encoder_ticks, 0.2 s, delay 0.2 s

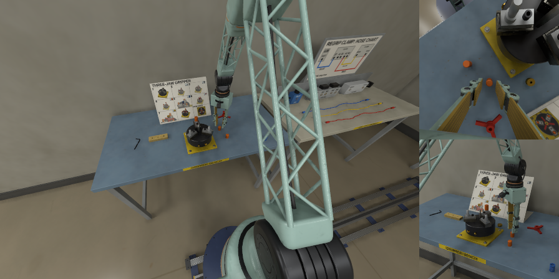R joints 6 43 106 0 30 34, 780 -81 63, 0 0 -100, 64 77 0, 42. Torso joints 167. Camera 56 190 745, 65 -17 -74, -26 -97 0
2118,2542,3259,2046,2390,2431,42,167

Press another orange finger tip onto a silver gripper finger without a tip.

2117,2562,3264,2046,2366,2438,42,167
